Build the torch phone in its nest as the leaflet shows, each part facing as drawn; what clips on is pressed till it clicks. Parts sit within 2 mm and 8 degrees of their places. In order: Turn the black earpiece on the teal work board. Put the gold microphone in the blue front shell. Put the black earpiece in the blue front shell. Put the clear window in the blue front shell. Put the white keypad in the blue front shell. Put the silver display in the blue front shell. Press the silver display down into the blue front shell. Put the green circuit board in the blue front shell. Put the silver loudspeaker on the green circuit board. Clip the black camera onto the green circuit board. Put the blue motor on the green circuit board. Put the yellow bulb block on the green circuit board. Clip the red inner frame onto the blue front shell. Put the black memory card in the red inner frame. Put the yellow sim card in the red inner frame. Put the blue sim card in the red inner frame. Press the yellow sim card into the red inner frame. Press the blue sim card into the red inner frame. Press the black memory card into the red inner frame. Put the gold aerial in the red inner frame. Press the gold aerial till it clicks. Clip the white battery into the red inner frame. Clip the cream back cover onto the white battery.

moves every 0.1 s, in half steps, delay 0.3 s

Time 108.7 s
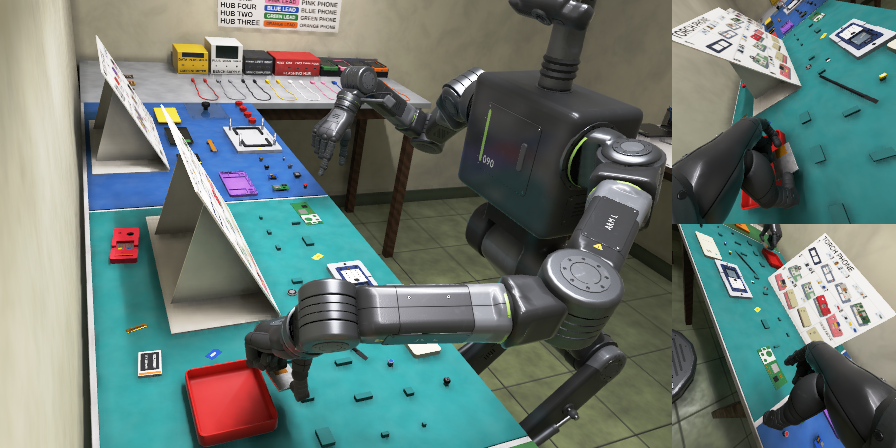C528 R510635574499600500447500415052t516502625i515595627m506543575r490540566l478539560e580620630 L499645399499600502553502415025t516481606i516426607m506457568r490458561l478459555e583591392

R496504494500506500500t500508501i500496501 L518498525500502500500
R491510485500512500500t500514501i500490501 L533498551500504500500
R488514482500514500500t500515499i500489501 L544498565500504500500
R488514482500514500500t499512493i499488497 L544498565500504500500
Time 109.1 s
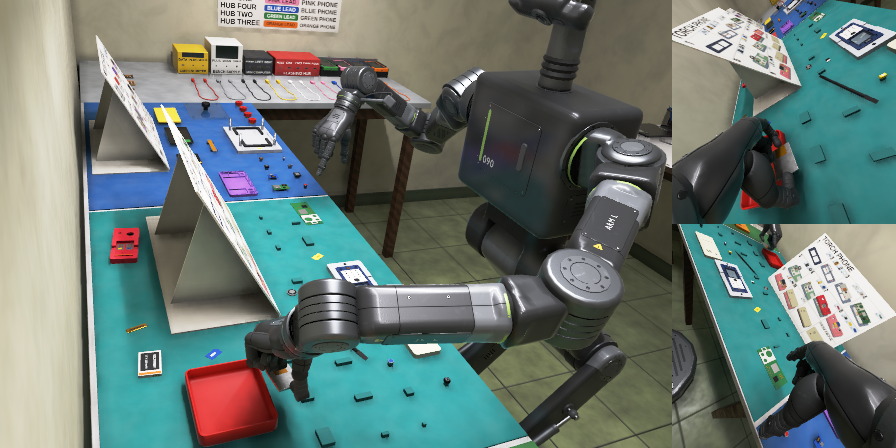C528 R510635574499600500447500415071t516489623i515605624m506543575r490540566l478539560e580620630 L499645399499600502553502415025t516481606i516426607m506457568r490458561l478459555e583591392

R487516484500516500500t500512487i500487489 L544500565500504500500
R488516482499516502500t500511484i500486483 L542500566502504501500
R488514482499516502500t501507496i501495498m500500499 L542500564502504501500e527496488
R486514481500516500500t499502499i500497497m500500497r500501498l501501498 L542498566502506501500
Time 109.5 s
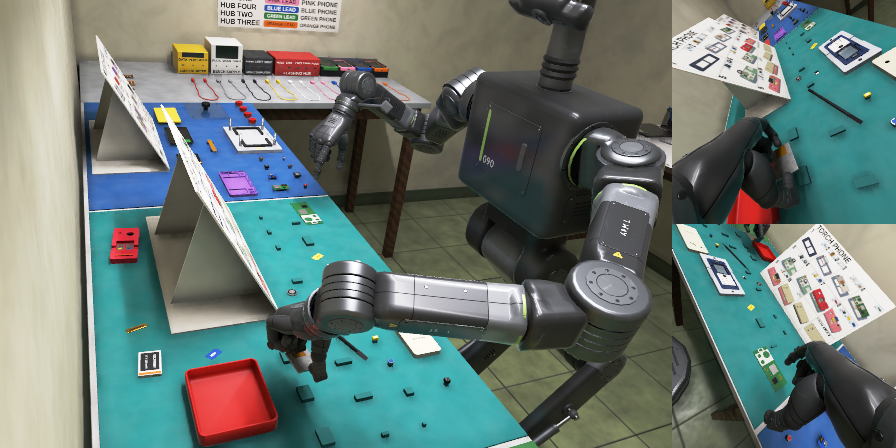C528 R507638571499600501440500420048t516505622i515593625m506543575r490540566l478539560e579620629 L507645410499600501551501414025t516481606i516426607m506457568r490458561l478459555e591592388

R487514484500514500500t500501497i501498495m500501500r500501500l501501500 L542498566
R487516484500514500500t499500498i500498496m500501500 L539502567501504498500
R488516482500516500500m500500498r500500499l500500499 L533502566500506500500
R486516481500516500500t500499499i500500498m500500501r500499501l500500501 L524504571498506504500
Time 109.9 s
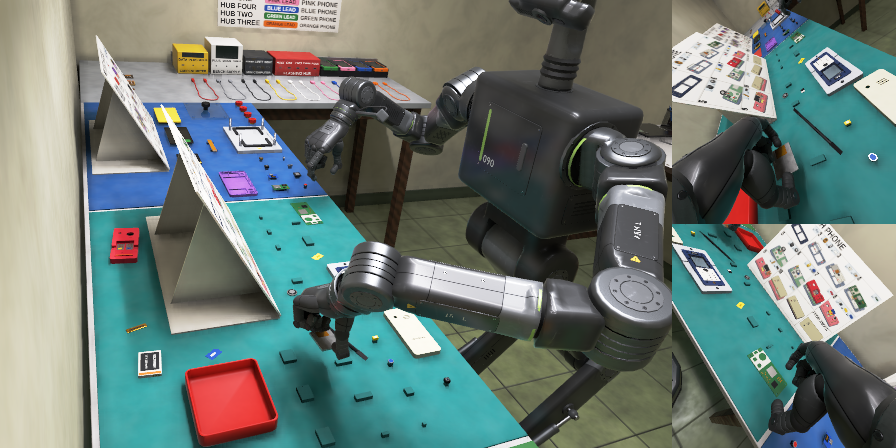C528 R505641568499600500432500427032t516515611i515581615m506543574r490540566l478539560e578621628 L514645422499600501549502413025t516481606i516426607m506457568r490458561l478459555e597591385

R486514483500516500500t500499500i500499498m500500501r500499500l500499500 L522506575498506504500
R486514483500514500500t500501500i500498498m500500499r500500499l500500499 L522508575498506504500
R486514483500514500500t501501498i500500498m500500501r500500501l500500501 L523508573500508504500e482502507
R487516484500516500500t500502499i500499499m500500499r500501500l500501500 L521506574500506504500e479502508
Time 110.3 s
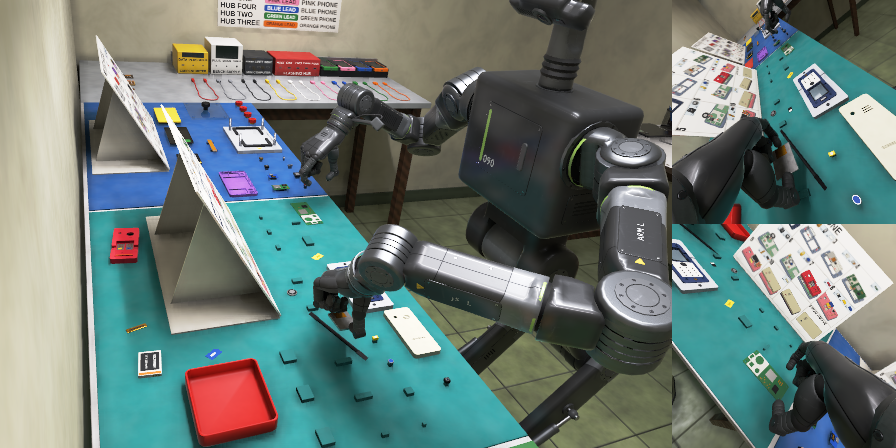C528 R502644565499600501425500434031t515515610i516579612m506544572r490541565l479539559e576622627 L521645435498600501546502411025t516481606i516426607m506457568r490458561l478459555e598592385

R489518485500516500500m500500498r500500498l500500499 L521504574498506504500
R493522486500516500500t500500499i500501500m500500501r500500501l501500500 L521504574498506504500
R494524489500514500500r500500501l500500501 L522506575498506504500
R494524489500514500500l500500501 L521508572498506504500
